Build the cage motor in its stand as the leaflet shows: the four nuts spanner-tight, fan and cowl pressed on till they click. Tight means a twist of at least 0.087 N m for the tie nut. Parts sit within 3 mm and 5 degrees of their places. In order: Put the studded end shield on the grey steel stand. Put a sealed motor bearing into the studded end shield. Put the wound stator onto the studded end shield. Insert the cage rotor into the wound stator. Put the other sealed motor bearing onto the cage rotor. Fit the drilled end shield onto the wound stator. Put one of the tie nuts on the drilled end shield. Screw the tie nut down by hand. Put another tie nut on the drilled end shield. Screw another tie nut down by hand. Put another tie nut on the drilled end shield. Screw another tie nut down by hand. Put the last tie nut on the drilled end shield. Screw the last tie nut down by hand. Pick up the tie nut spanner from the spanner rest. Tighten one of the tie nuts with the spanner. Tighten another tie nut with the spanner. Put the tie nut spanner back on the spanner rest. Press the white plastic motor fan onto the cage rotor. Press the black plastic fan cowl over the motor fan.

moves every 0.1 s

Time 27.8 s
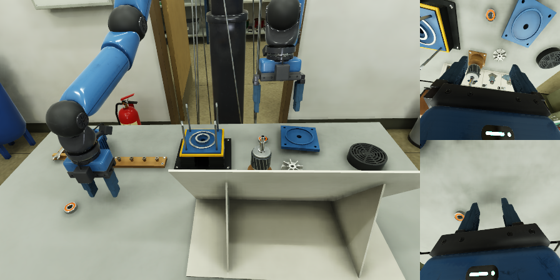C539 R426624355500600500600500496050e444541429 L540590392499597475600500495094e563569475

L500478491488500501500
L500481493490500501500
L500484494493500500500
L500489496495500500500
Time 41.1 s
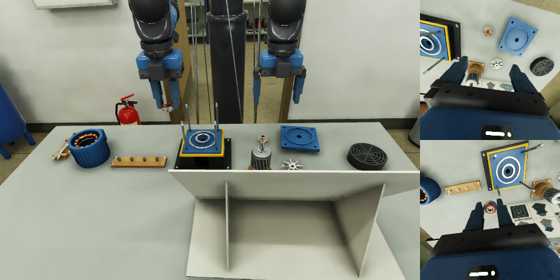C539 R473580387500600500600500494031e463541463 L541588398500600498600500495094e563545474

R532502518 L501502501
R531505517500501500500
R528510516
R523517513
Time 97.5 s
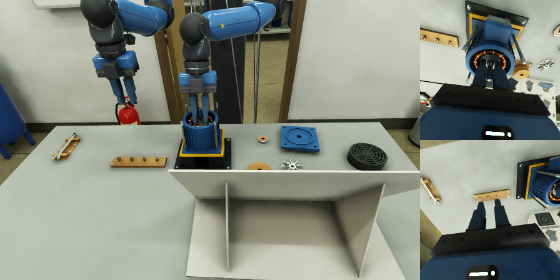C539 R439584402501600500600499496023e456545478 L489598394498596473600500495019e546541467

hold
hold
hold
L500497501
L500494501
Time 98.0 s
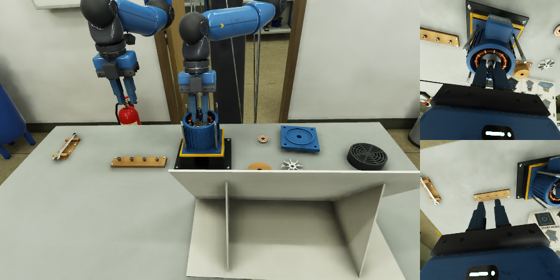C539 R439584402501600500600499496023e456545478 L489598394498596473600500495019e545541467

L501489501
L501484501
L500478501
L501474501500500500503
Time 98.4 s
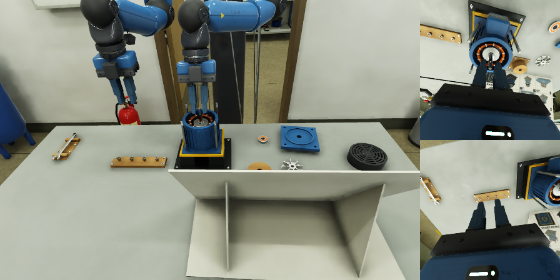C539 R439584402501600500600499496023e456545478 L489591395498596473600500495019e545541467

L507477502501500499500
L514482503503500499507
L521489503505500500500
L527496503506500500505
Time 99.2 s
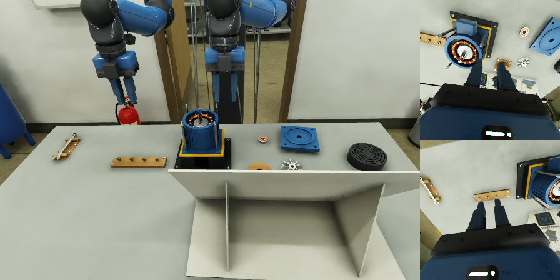C539 R439584402501600500600499496023e456545478 L507585398499599486600501495034e553543469

L523515510504500499500
L523517510503500499503
L523518509503500500500
L524518508504500500504
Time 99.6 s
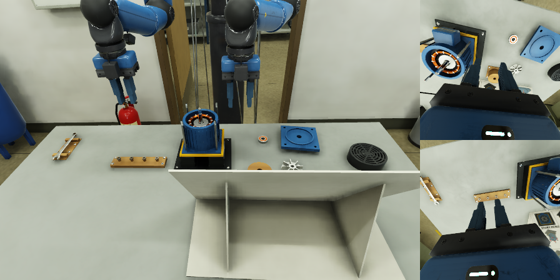C539 R439584402501600500600499496023e456545478 L518593403499600493600500495045e558545474

L525517509504500500500
L525515509503500500503
L524516509503500499500
L522518508503500499500
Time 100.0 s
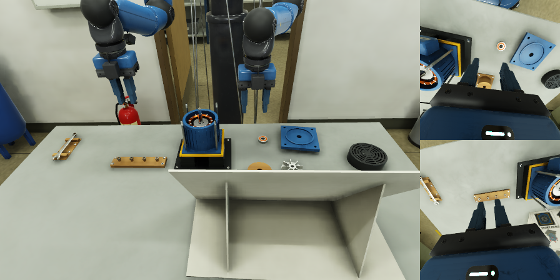C539 R439584402501600500600499496023e456545478 L529601407500600498600500495048e562546479

L518522507
L515525506
L513526505
L511526503
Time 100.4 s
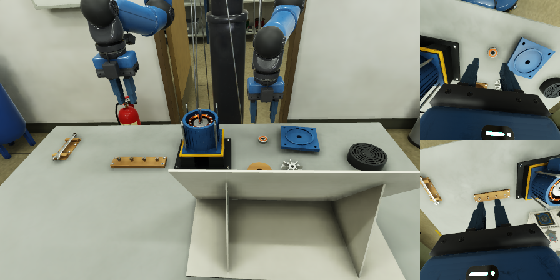C539 R439584402501600500600499496023e456545478 L536612409500600499600500495048e565546483

L507526502
L504525501
L501522501
L500518501
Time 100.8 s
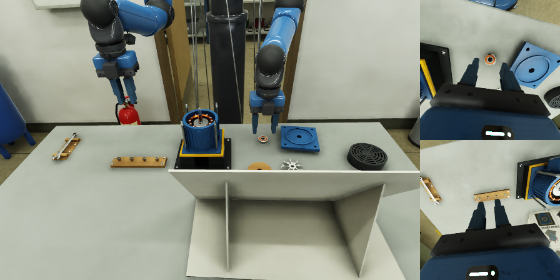C539 R439584402501600500600499496023e456545478 L537623409500600499600500495048e565546483

L500513501
L500507501
L500503500
hold
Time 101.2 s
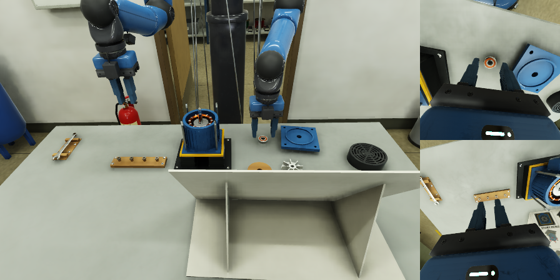C539 R439584402501600500600499496023e456545478 L537626410500600499600500495048e564546482

hold
L500500500
L500501500500500500497
L500503500
L500504500500500500496
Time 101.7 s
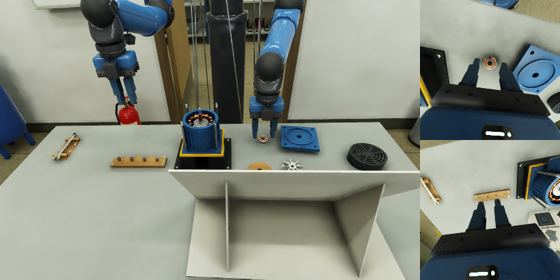C539 R439584402501600500600499496023e456545478 L537626410500600499600500495045e564546482

L500506499
L500507499
L500506500
L500505500
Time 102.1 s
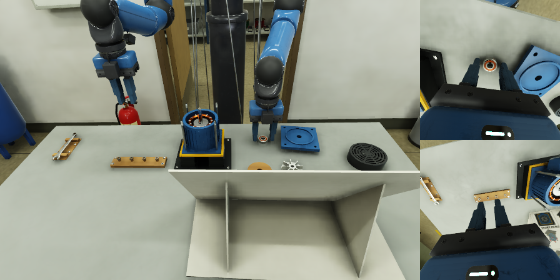C539 R439584402501600500600499496023e456545478 L537630409500600499600500495044e564546481

L500504499
L501502500500500500497
L501500500500500500497
hold
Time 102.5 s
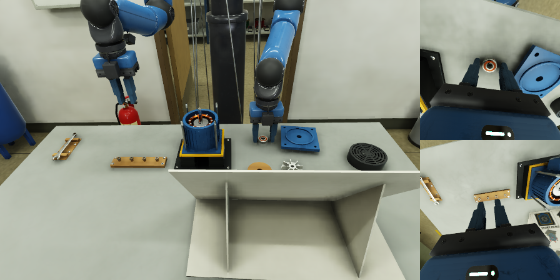C539 R439584402501600500600499496023e456545478 L537630409500600499600500495044e564546480

hold
L500500501500500500497
hold
hold
hold
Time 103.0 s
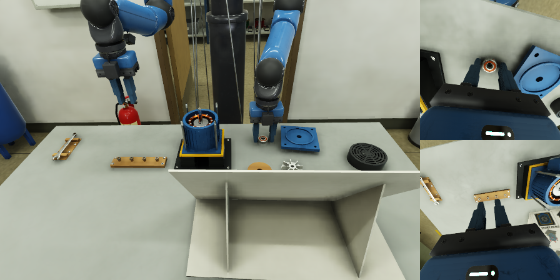C539 R439584402501600500600499496023e456545478 L537630409500600499600500495041e564546480

L500500500500500500494
hold
L500500500500500500494
hold
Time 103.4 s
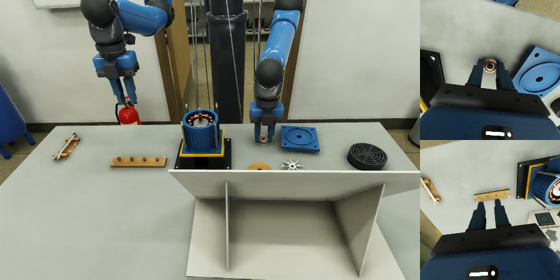C539 R439584402501600500600499496023e456545478 L537630409500600499600500495031e564546480

L500499500500500500494
hold
hold
hold
L500498500
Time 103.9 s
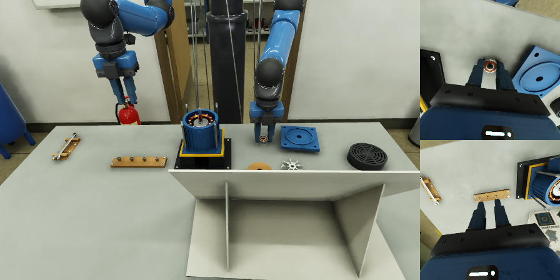C539 R439584402501600500600499496023e456545478 L537630409500600499600500495030e564546480

L500496500
L500491501
L500486501
L500480501
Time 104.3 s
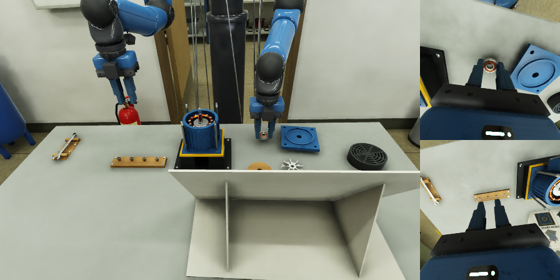C539 R439584402501600500600499496023e456545478 L537625409500600499600500495030e564546482

L499476500
L499474499
L499474498
L495473497
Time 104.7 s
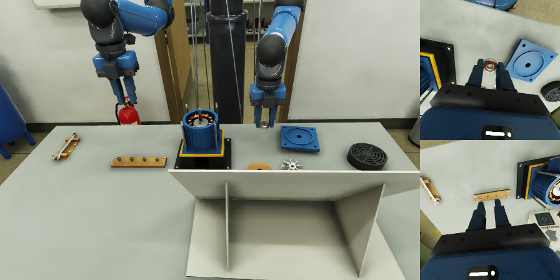C539 R439584402501600500600499496023e456545478 L537614409500600499600500495030e565546484

L491473496
L489474495
L489476496
L490475496
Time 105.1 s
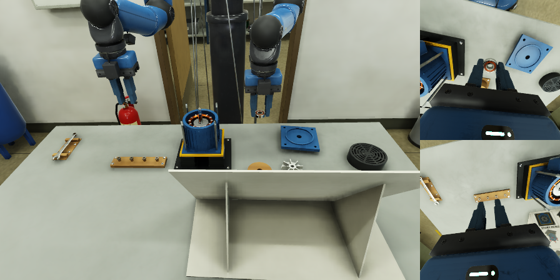C539 R439584402501600500600499496023e456545478 L532602407500600499600500495030e564546481

L490475496
L489476495
L488477494
L485480492
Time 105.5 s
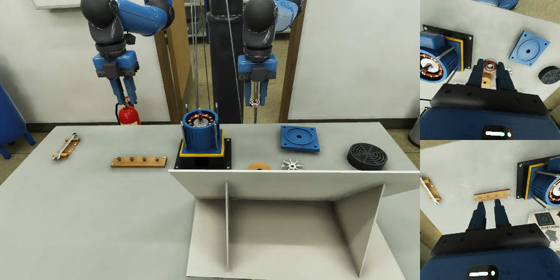C539 R439584402501600500600499496023e456545478 L528593405500600499600500495030e561546477

L480484491
L477486490
L476487490
L476488489
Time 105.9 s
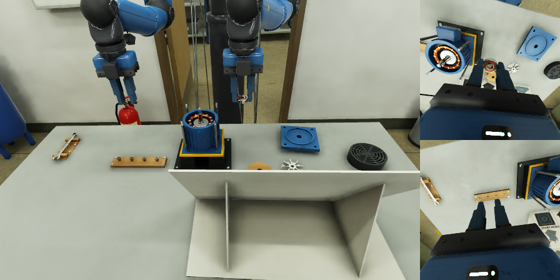C539 R439584402501600500600499496023e456545478 L518587401500600499600500495030e556544469

L476489489
L477489490
L476490492
L475494495
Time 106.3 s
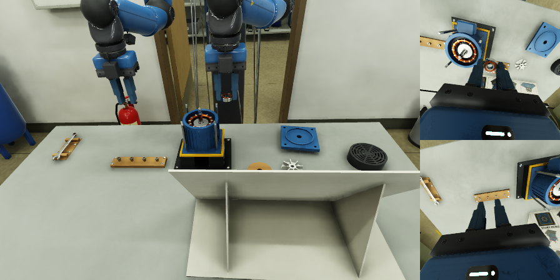C539 R439584402501600500600499496023e456545478 L506582396500600499600500495030e550541462

L474498498
L473499500
L473500501
L475502500
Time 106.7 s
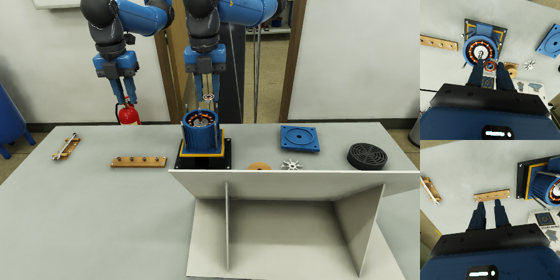C539 R439584402501600500600499496023e456545478 L494582395500600499600500495030e543538458

L479503499
L485506499
L492509500
L497508501
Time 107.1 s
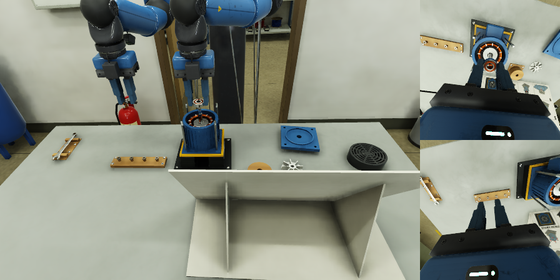C539 R439584402501600500600499496023e456545478 L489585395500600499600500495030e540536456

L500505501
L500503501
L500501500
hold
hold
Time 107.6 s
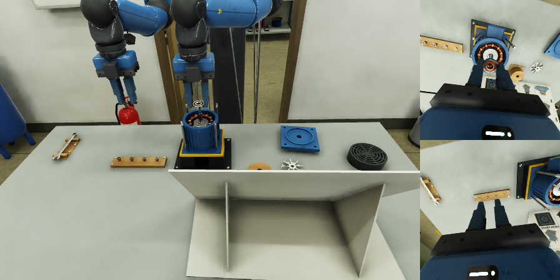C539 R439584402501600500600499496023e456545478 L489586395500600499600500495030e540536456

hold
L501500500
hold
L501501500
L501502499
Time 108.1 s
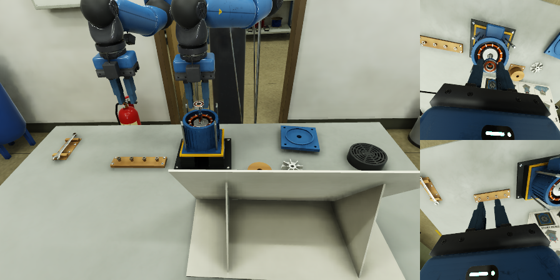C539 R439584402501600500600499496023e456545478 L489587395500600499600500495030e540536456

L501503499
L500503500
L500503500
L500503500
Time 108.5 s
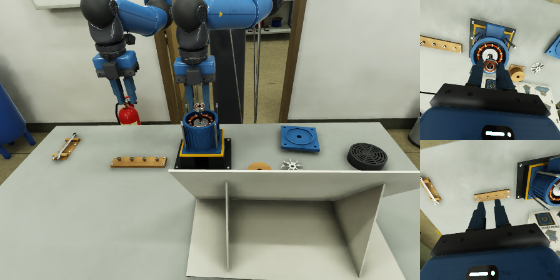C539 R439584402501600500600499496023e456545478 L489588395500600499600500495030e540536456

L500503500
L499503500
L499503500
L500503500
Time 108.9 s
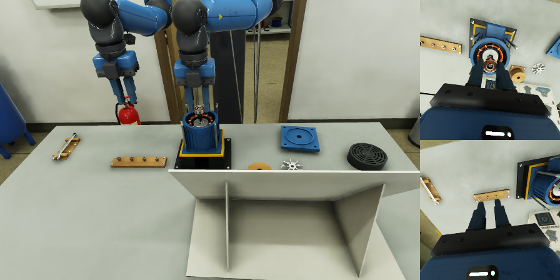C539 R439584402501600500600499496023e456545478 L489590395500600499600500495030e540536456

L501503500
L501503500
hold
L500501500
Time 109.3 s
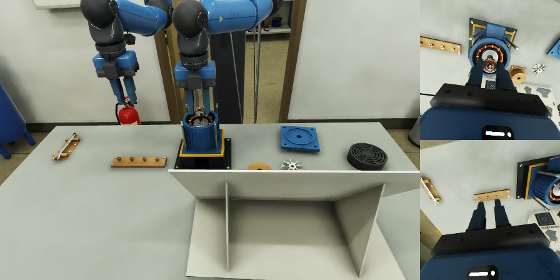C539 R439584402501600500600499496023e456545478 L489591395500600499600500495030e540536456

hold
L500500501
hold
hold
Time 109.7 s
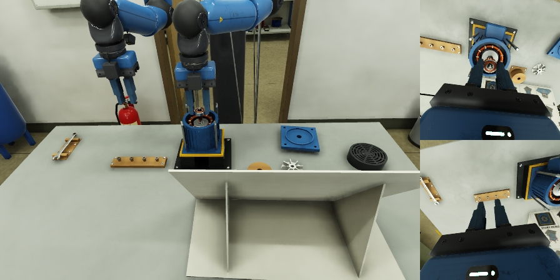C539 R439584402501600500600499496023e456545478 L489591395500600499600500495030e540536456

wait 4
L501499501
L501500501
hold
L500501500
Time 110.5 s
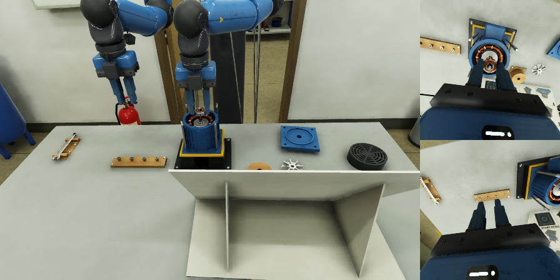C539 R439584402501600500600499496023e456545478 L489591395500600499600500495030e540536457

L500502500
hold
hold
L500501500
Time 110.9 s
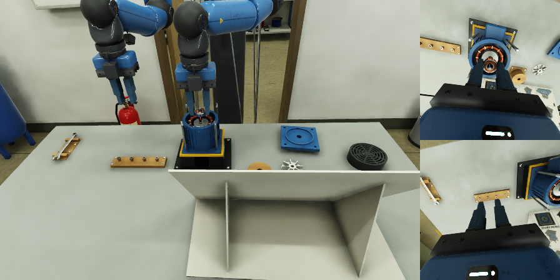C539 R439584402501600500600499496023e456545478 L489592395500600499600500495030e540536457

hold
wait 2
L501500501
hold
L501501500
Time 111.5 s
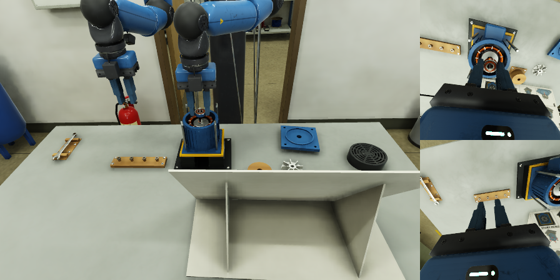C539 R439584402501600500600499496023e456545478 L489592395500600499600500495030e540536457

L500502500
L501503500
L501502500
L500502500
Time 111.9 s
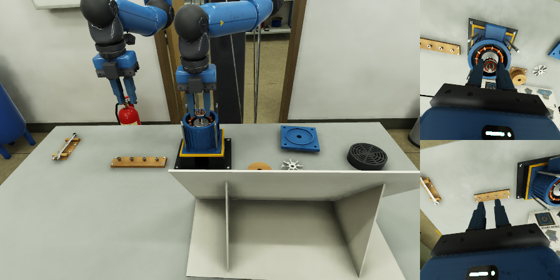C539 R439584402501600500600499496023e456545478 L489593395500600499600500495030e540536457

hold
hold
L500500501
hold
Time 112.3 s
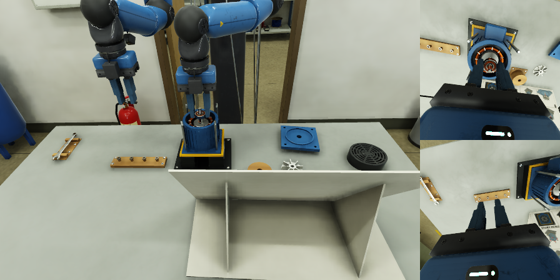C539 R439584402501600500600499496023e456545478 L489594395500600499600500495030e540536457

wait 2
L500500500
hold
L500501500
L500502500
L500503500
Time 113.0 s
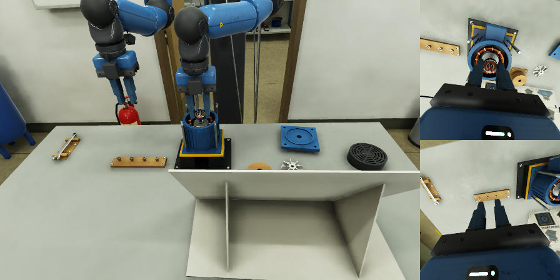C539 R439584402501600500600499496023e456545478 L489595395500600499600500495030e540536457

L500503500
L500503500
L500504500
L500504500
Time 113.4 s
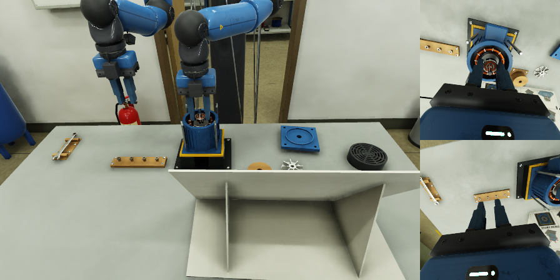C539 R439584402501600500600499496023e456545478 L489596395500600499600500495030e540536457

L500504500
L500503500
L500502500
hold
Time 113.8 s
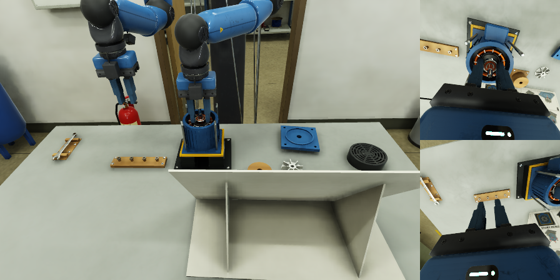C539 R439584402501600500600499496023e456545478 L489598395500600499600500495030e540536457

hold
hold
L501500501500500500515
L501500501500500500508
hold
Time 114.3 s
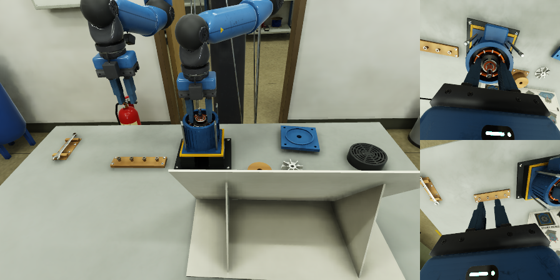C539 R439584402501600500600499496023e456545478 L489598395500600499600500495045e540536457

hold
hold
hold
hold
L500496500
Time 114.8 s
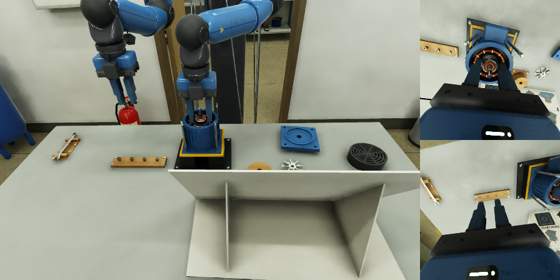C539 R439584402501600500600499496023e456545478 L489598395500600499600500495038e540536457

L499493500
L499488500
L500483500
L501477500
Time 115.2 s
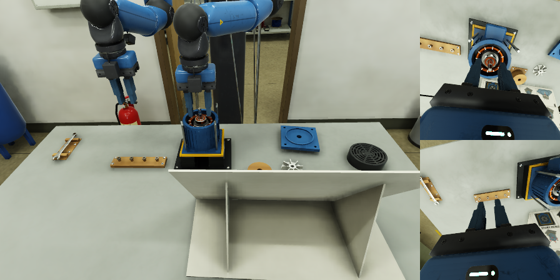C539 R439584402501600500600499496023e456545478 L489592395500600499600500495038e540536457

L503475500500500500504
L510480500
L520487502500500500509
L527493503
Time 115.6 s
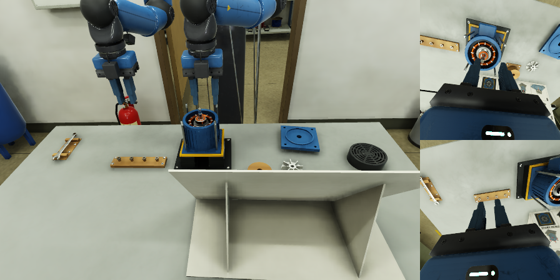C539 R439584402501600500600499496023e456545478 L494584395500600499600500495041e543538458

L531497503501500500512
L533501504
L532504505500501499506
L531508505500502499500
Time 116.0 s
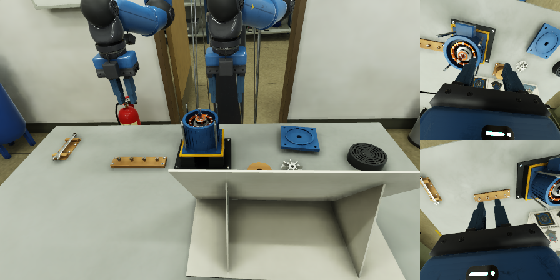C539 R439584402501600500600499496023e456545478 L509585397500600499600500494059e550541463

L531510505500503500505
L529510505
L528510504500502500506
L529510504500503499500
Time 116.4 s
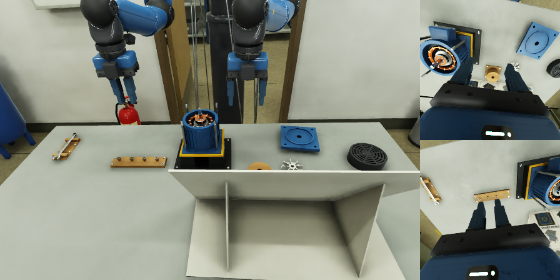C539 R439584402501600500600499496023e456545478 L522589399499600499599501490070e557544469

L530511505500503499505
L530511504500503500500
L529511504500502500506
L529510504500502499500
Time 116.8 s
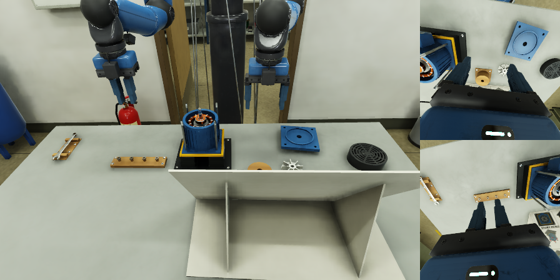C539 R439584402501600500600499496023e456545478 L536594401499600500599501486081e562545475

L529509504499503499505
L529509505499503500500
L530509506500502500506
L530509505500502500500
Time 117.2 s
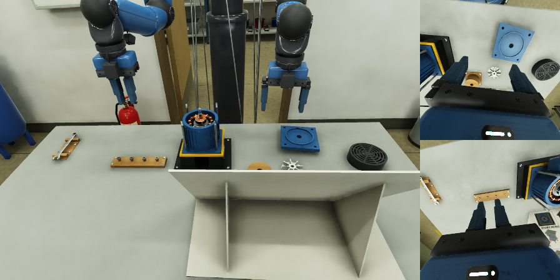C539 R439584402501600500600499496023e456545478 L547598403499600499598501482092e565546481

L529511505500502499500
L526515504500502499500
L523519504
L520522503
